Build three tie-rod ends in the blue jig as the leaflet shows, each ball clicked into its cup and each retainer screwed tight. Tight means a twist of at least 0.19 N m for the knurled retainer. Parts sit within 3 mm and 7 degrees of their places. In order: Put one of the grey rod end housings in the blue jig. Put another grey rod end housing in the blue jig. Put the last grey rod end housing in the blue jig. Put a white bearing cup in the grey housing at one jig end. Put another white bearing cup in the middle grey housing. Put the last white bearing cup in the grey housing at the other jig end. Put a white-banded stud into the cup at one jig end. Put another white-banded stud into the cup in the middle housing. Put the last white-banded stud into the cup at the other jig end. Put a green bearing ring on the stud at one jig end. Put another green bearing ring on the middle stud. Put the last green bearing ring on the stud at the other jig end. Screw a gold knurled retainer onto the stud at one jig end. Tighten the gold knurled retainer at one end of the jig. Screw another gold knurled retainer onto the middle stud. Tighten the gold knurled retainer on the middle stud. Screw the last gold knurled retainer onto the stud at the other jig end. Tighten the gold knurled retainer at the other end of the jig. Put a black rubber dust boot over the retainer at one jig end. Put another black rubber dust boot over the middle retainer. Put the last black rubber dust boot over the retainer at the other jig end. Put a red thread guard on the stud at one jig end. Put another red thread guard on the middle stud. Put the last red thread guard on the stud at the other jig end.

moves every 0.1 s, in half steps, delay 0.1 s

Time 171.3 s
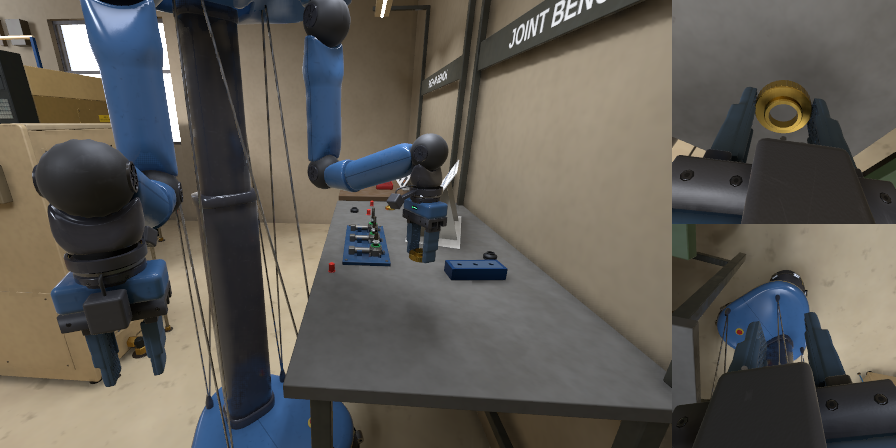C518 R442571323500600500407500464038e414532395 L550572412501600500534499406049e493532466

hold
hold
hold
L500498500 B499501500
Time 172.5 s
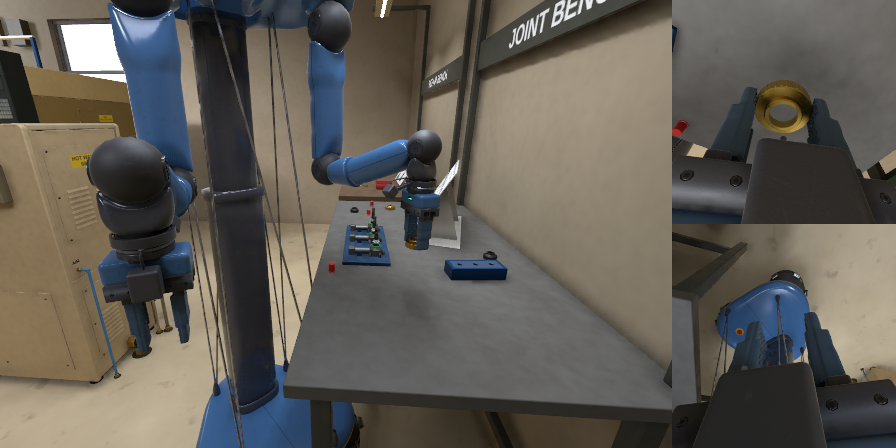C518 R443571339500600500407500464038e415532409 L551571428500600500528500404049e495532480

B471530499
B469532499
B467535499
B466536499
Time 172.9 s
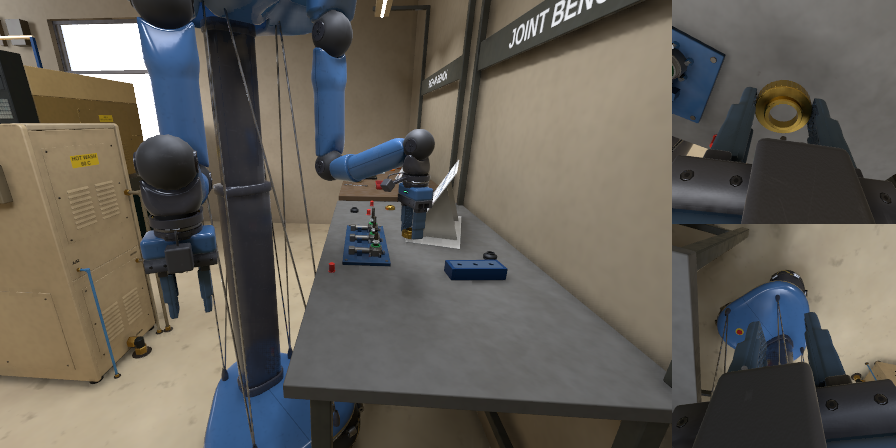C518 R444571358500600500406500465038e416532428 L552571447500600500527500404049e496532498

B465537499
B464538499
B463538499
B463538499
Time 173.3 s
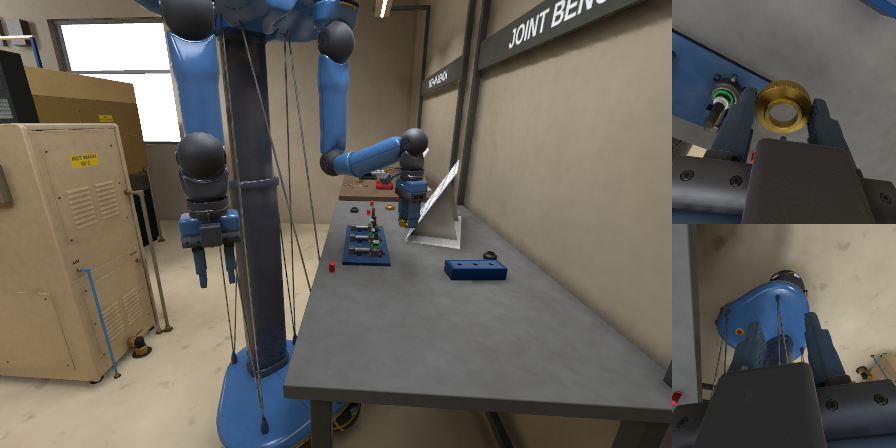C518 R446571381500600500406500465038e418532450 L555571469500600500527500404049e499532521

B463538499
B463539499
B465537499
L500500500 B466536499
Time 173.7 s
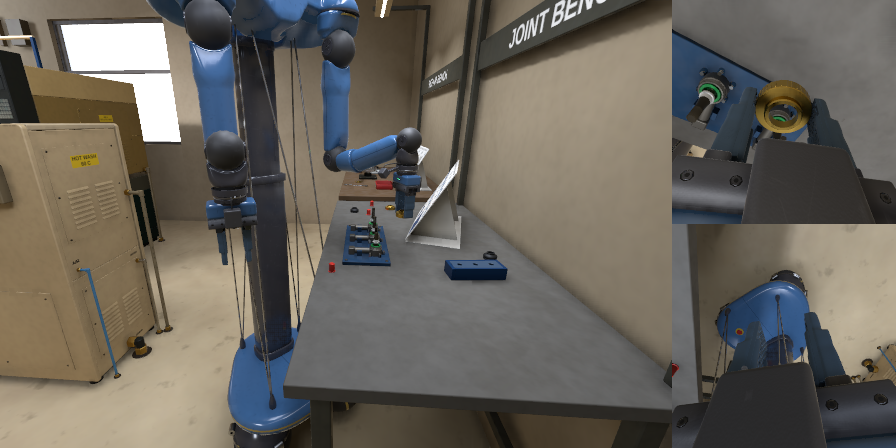C518 R448571405500600500406500465038e420532474 L556571493500600500527500404049e501532544

B467534499
B469532499
B472530499
B473528499
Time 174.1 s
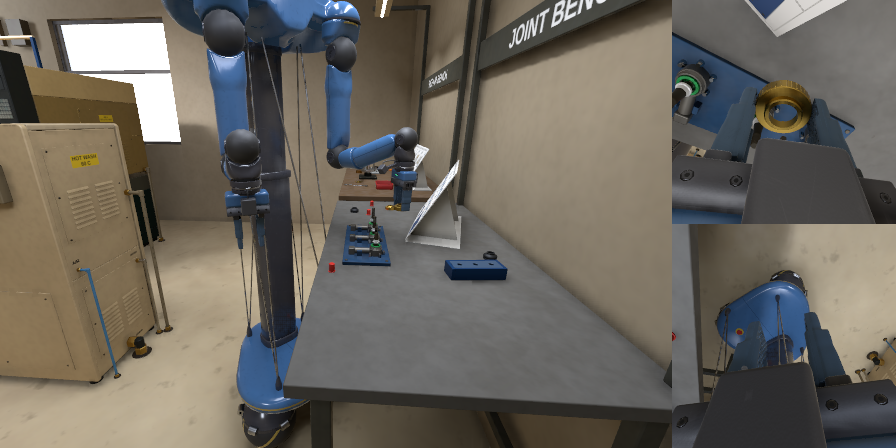C518 R450571425500600500406500465038e422532495 L559571513500600500527500404049e503532565

B476525499
B479522500
B482519500
B485516499
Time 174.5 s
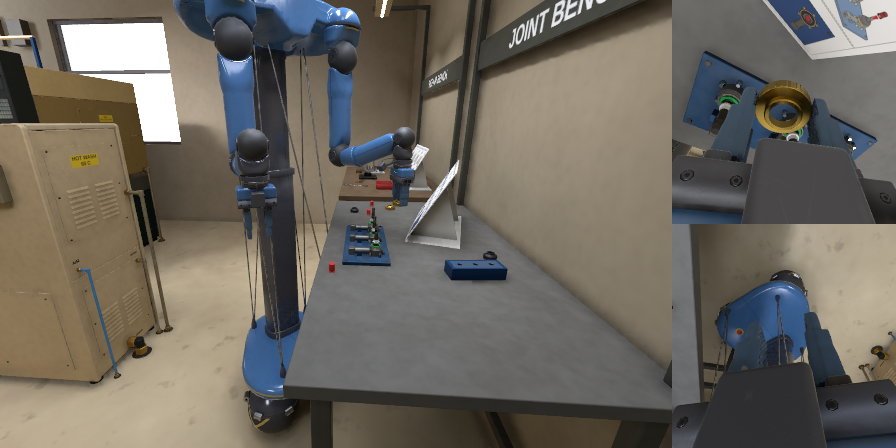C518 R451571440500600500406500466038e424532511 L560571528500600500526500404049e505532581

B488512499
B491509500
B495505500
hold
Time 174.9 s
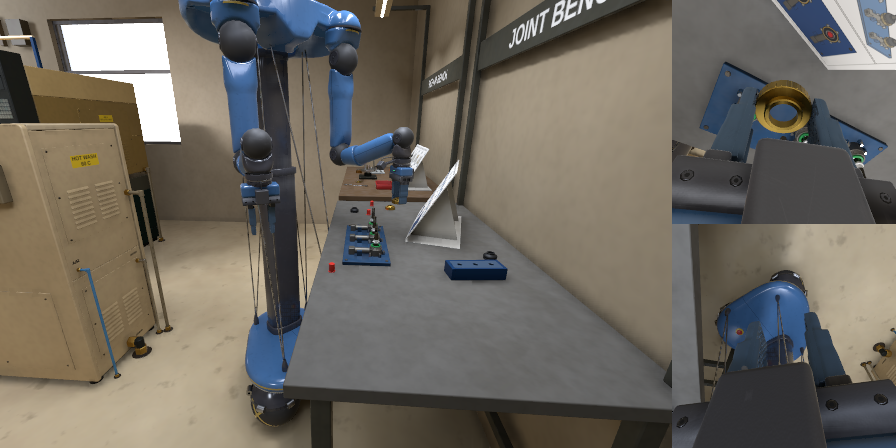C518 R452571447500600500406500466038e424532519 L561571534500600500526500404049e506532589

hold
L494500485500492500500
L485502471500480500500
L472502451500464500500
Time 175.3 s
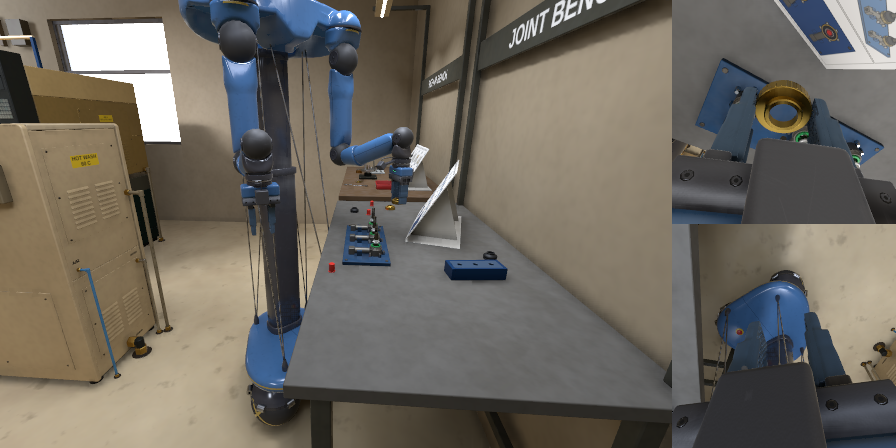C518 R452571447500600500406500466038e425532519 L560571532500600500531500405049e506532589

L464502432500448500500
L458504420499440502500
L455504415497438500500
L454504412498436499500
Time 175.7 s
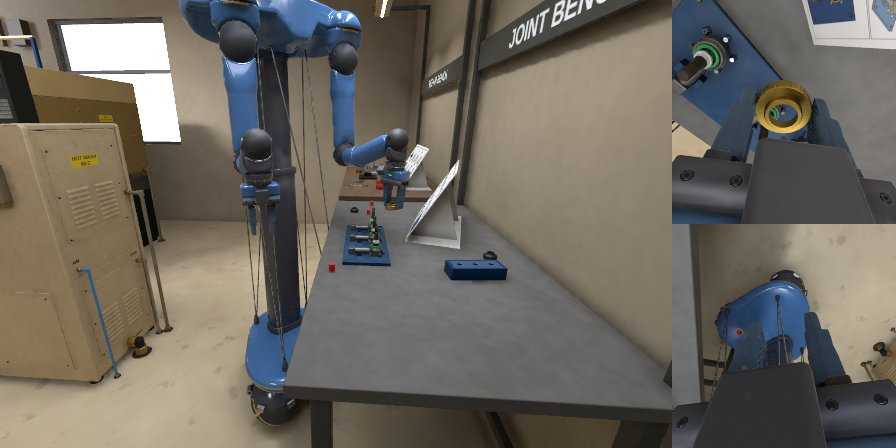C518 R452571447500600500406500466038e425532519 L552572517500600501565500424049e510532584

L456504410499436502500
L454504412499436502500
L455504415497436500500
L458504417497438500500
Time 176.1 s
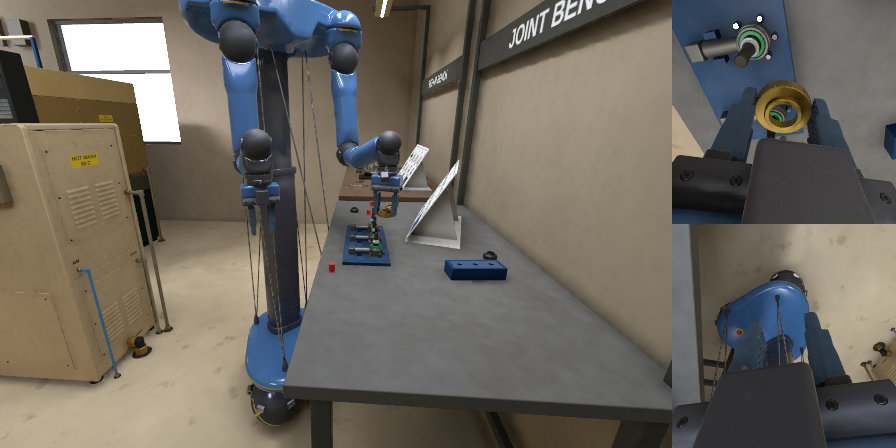C518 R452571447500600500406500466038e425532519 L541574497500600501593500464049e514531572

L460504424499442502500
L471502442500456500500
L482500464498474499500
L491498483497488500500
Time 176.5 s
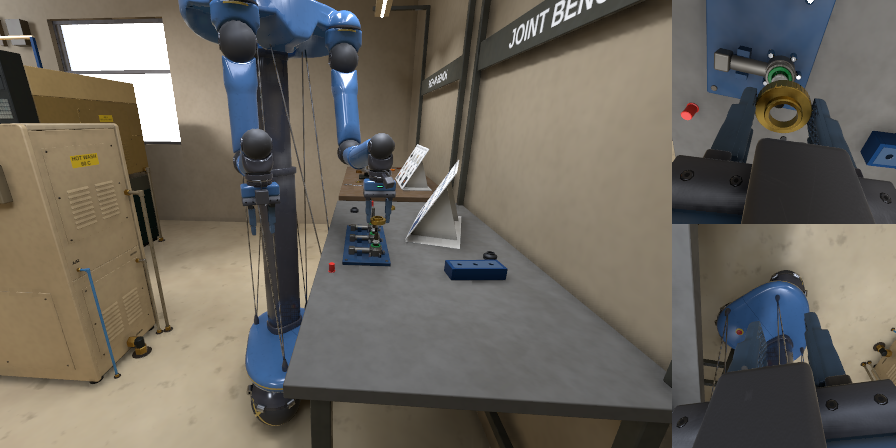C518 R452571447500600500406500466038e425532519 L534575483500600501600500501049e515528560

hold
L500498503500500500500
L502500501
L500500500
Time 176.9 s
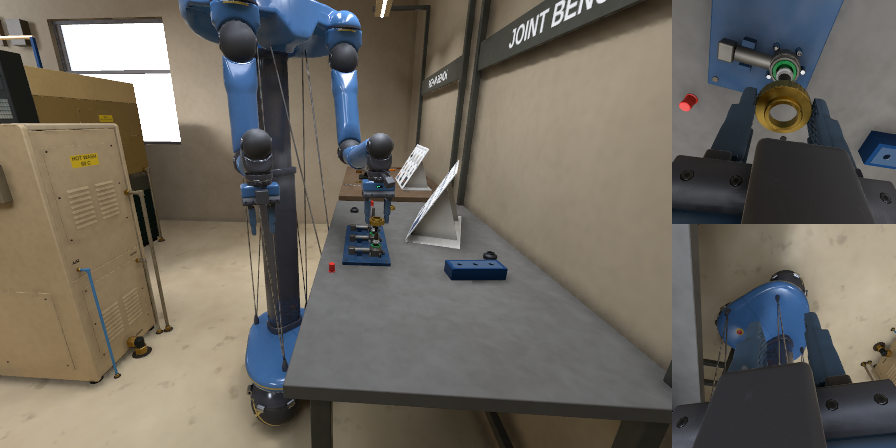C518 R452571447500600500406500466038e425532519 L533575482500600500600500504049e515527559

L500502500
L500514500
L500532500
L499550502
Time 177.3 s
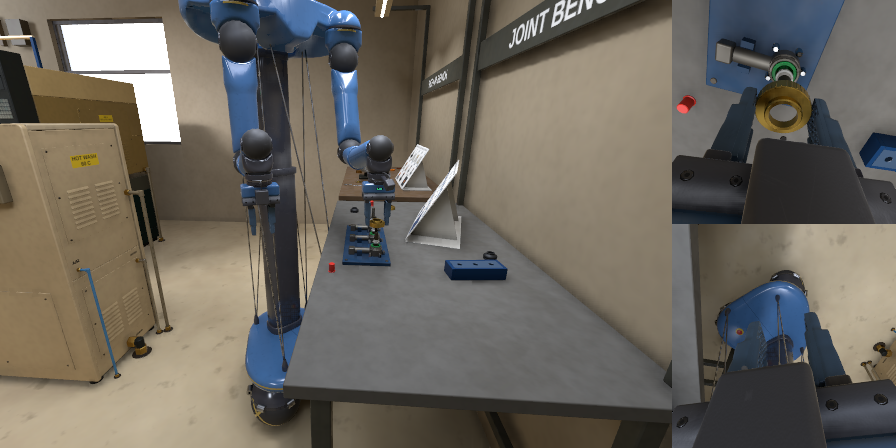C518 R452571447500600500406500466038e425532519 L534577481500600500600500504049e515527559

L499562502
L500562500
L500552500
L500536500
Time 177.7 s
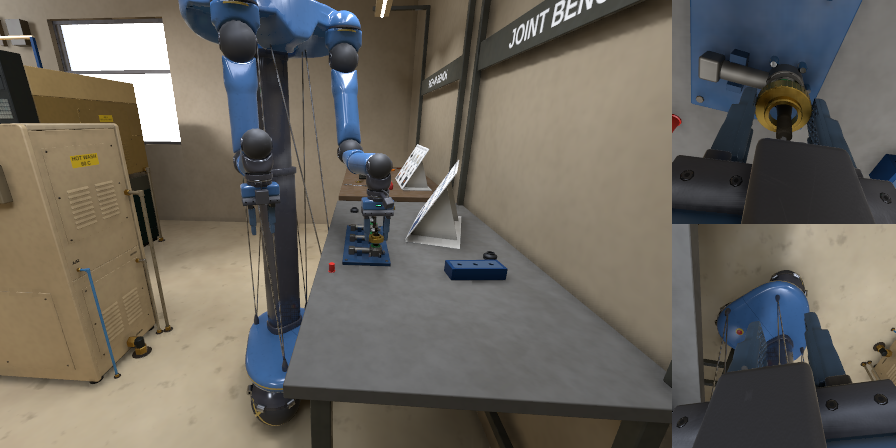C518 R452571447500600500406500466038e425532519 L533590481500600500600500504049e514527559

L500522503
L500510500
L500504500
hold
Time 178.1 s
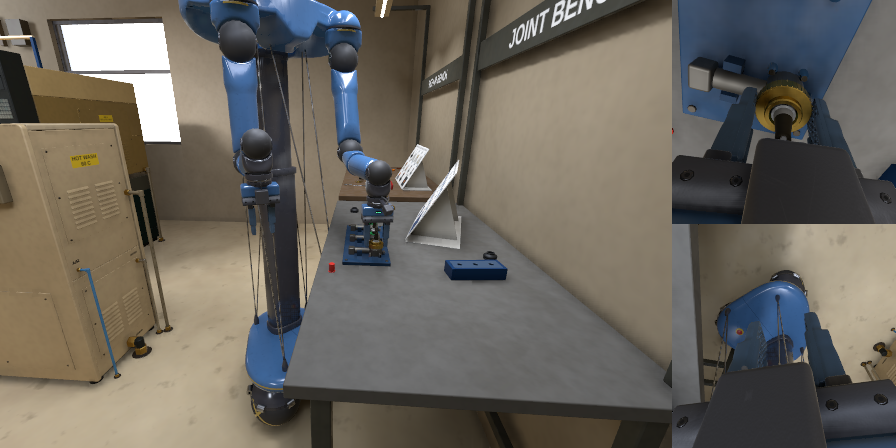C518 R451571447500600500406500466038e425532519 L533594482500600500600500504049e515527559

hold
L500504500500546500500
L500504500500594500500
L500506500500610500500
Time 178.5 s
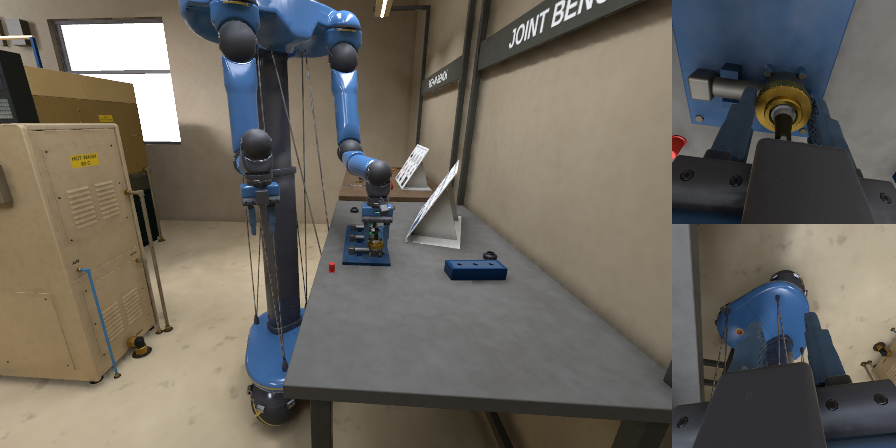C518 R451571447500600500406500466038e425532519 L533594482500600500598500480049e514527559

L500506500500610500500
L500504500500610500500
L500504500500612500500
L500504500500612500500
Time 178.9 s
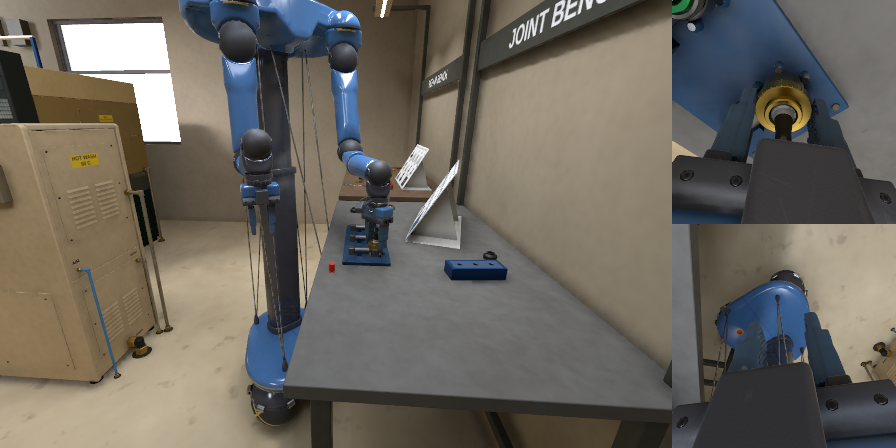C518 R451571447500600500406500466038e425532519 L534594482500600500551500414049e515527559

L500504500500610500500
L500504500500610500500
L498504499500612500500
L498504499500612500500
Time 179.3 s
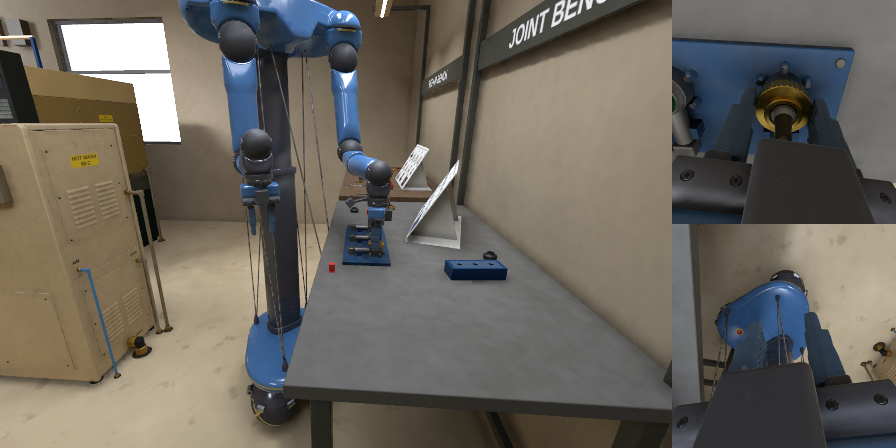C518 R451571447500600500406500466038e425532519 L534594482500600500470500405049e515527559

L498504499500612500500
L500504500500612500500
L500504500500612500500
L498504499500610500500
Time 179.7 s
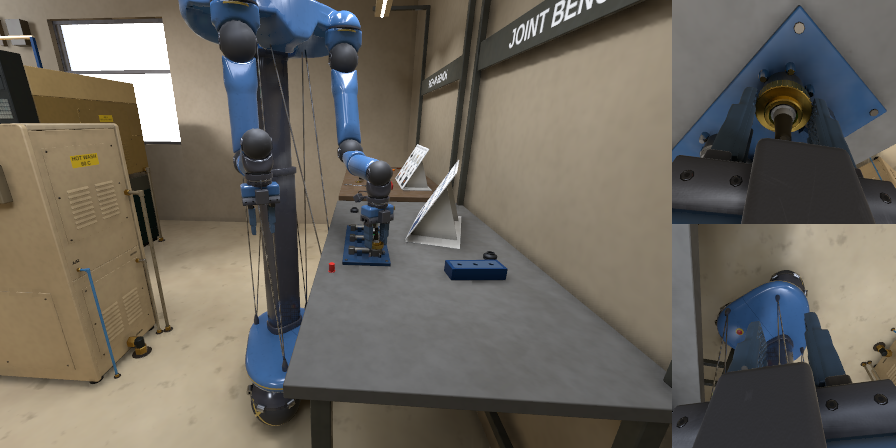C518 R452571447500600500406500466038e425532519 L533594481500600500409500460049e515527559

L498504499500610500500
L500504500500612500500
L500504500500612500500
L500504500500612500500
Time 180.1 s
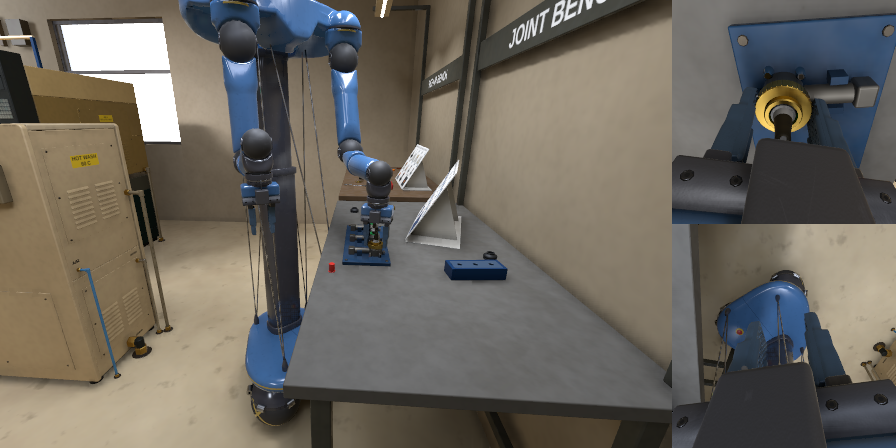C518 R452571447500600500406500466038e425532519 L533594482500600500409500541049e515527558

L500504500500612500500
L500504500500612500500
L500504500500612500500
L500504500500612500500
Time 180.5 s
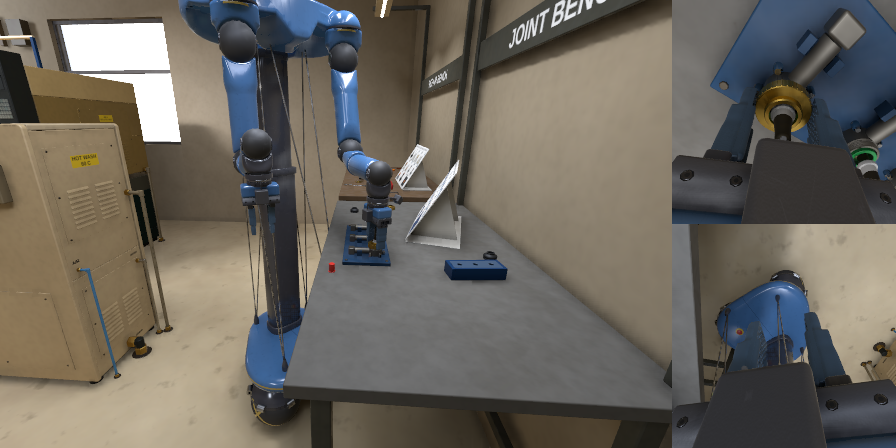C518 R451571447500600500406500466038e425532519 L533594482500600500470500596049e515527558

L500504500500610500500
L500504500500610500500
L500504500500612500500
L500504500500612500500
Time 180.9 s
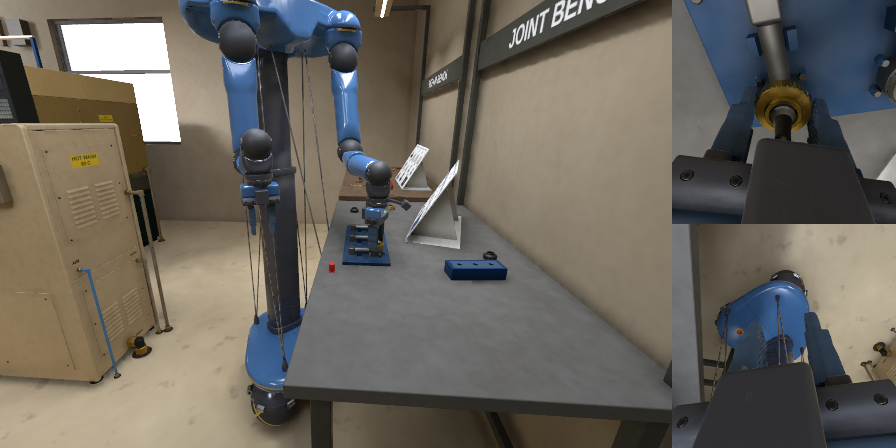C518 R451571447500600500406500466038e425532519 L533594482500600500551499586049e515527558

L500504500500604500500
L500504500500564500500
L500504500500522500500
hold
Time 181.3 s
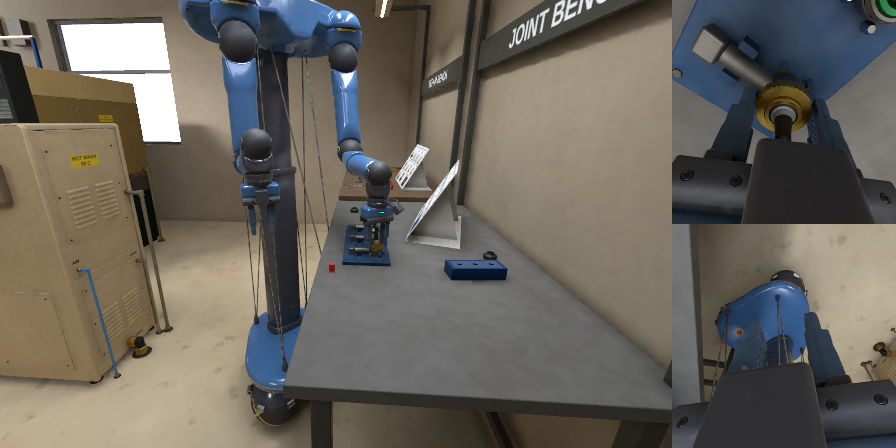C518 R451571447500600500406500466038e425532519 L533594482500600500591499542049e515527558

L500504500500502500500
hold
L500506500500500500514
L500506500500500500512
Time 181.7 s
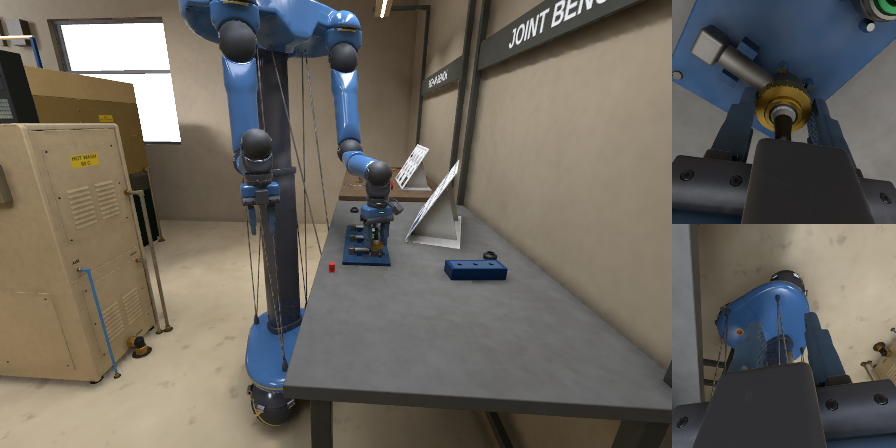C518 R451571447500600500406500466038e425532519 L533594482500600500591499542049e515527559

hold
hold
L500498500500492500500
L500498500500454500500
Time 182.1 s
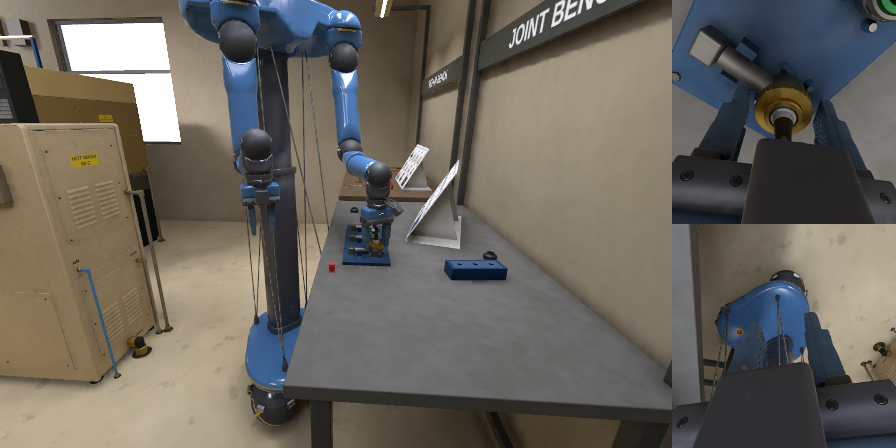C518 R452571447500600500406500466038e425532519 L534595481500600500591499542061e514527558

L499498502500412500500
L499498502500394500500
L500500500500390500500
L500500500500390500500
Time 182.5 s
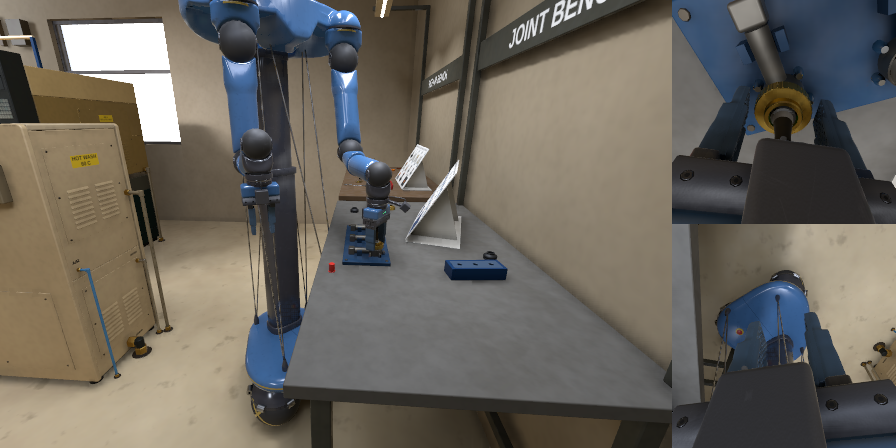C518 R451571447500600500406500466038e425532519 L533595482500600501546499589061e515527558

L500500500500390500500
L500500500500390500500
L500498500500390500500
L500498500500392500500
